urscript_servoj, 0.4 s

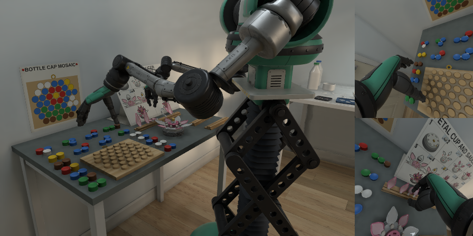R joints -7 22 3 116 -4 -86 51, 401 -362 122, -5 3 -100, 68 -73 -6, 10, tips 15 29 124, 15 65 126, 6 43 74, -10 40 66, -22 39 59. L joints 45 15 -56 85 14 -77 53, 550 14 166, 0 0 -100, -100 0 0, 96, tips 15 12 123, 21 -106 124, 4 -106 125, -13 -107 122, -28 -104 102. Torso joints 354. Base. Camera 279 882 476, 0 -95 -32, -100 0 1
servoj([-0.1214, 0.3823, 0.0500, 2.0271, -0.0755, -1.5072, 0.8888]) # right
rq_move(228) # right
set_thumb([0.015, 0.029, 0.124]) # right
set_index([0.015, 0.065, 0.126]) # right
set_middle([0.006, 0.043, 0.074]) # right
set_ring([-0.010, 0.040, 0.066]) # right
set_little([-0.022, 0.039, 0.059]) # right
servoj([0.7811, 0.2655, -0.9759, 1.4918, 0.2429, -1.3368, 0.9236]) # left
rq_move(0) # left
set_thumb([0.015, 0.012, 0.123]) # left
set_index([0.021, -0.106, 0.124]) # left
set_middle([0.004, -0.106, 0.125]) # left
set_ring([-0.013, -0.107, 0.122]) # left
set_little([-0.028, -0.104, 0.102]) # left
set_torso([0.354])
set_base([0.000, 0.000, 0.0000])

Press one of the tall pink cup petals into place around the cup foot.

servoj([0.0203, 0.4394, 0.0699, 1.8136, 0.0611, -1.3982, 0.7424]) # right
rq_move(227) # right
set_index([0.015, 0.064, 0.126]) # right
set_ring([-0.010, 0.040, 0.065]) # right
set_little([-0.021, 0.039, 0.059]) # right
set_base([0.000, 0.000, -0.0002])
